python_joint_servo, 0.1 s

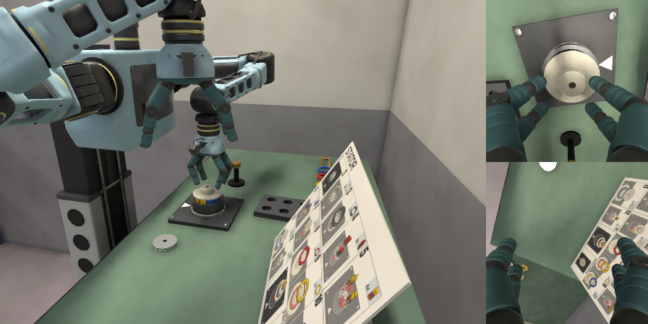R joints 109 77 -75 123 113 -115 23, 341 -305 320, 0 0 -100, 88 47 0, 112, tips 19 -66 131, 19 66 131, -19 66 131, -19 -66 131. L joints 94 18 -103 129 86 -79 102, 260 5 99, 0 0 -100, -99 16 0, 48, tips 19 33 131, 19 -31 131, -19 -31 131, -19 31 131. Torso joints 729. Base. Camera 538 -751 451, -22 91 -35, 97 24 0
right.servo_j([1.901, 1.352, -1.305, 2.145, 1.977, -2.010, 0.405])
right.gripper.move(0.112)
right.move_thumb(0.019, -0.066, 0.131)
right.move_index(0.019, 0.066, 0.131)
right.move_middle(-0.019, 0.066, 0.131)
right.move_ring(-0.019, -0.066, 0.131)
left.servo_j([1.649, 0.314, -1.792, 2.256, 1.500, -1.371, 1.780])
left.gripper.move(0.048)
left.move_thumb(0.019, 0.033, 0.131)
left.move_index(0.019, -0.031, 0.131)
left.move_middle(-0.019, -0.031, 0.131)
left.move_ring(-0.019, 0.031, 0.131)
torso.move(0.729)
base.move(0.000, 0.000, 0.000)

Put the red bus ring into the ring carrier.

right.servo_j([1.903, 1.347, -1.304, 2.142, 1.979, -2.014, 0.408])
left.servo_j([1.692, 0.521, -1.806, 2.251, 1.542, -1.370, 1.575])
left.gripper.move(0.054)
left.move_thumb(0.019, 0.035, 0.131)
left.move_index(0.019, -0.035, 0.131)
left.move_middle(-0.019, -0.035, 0.131)
left.move_ring(-0.019, 0.035, 0.132)
torso.move(0.728)
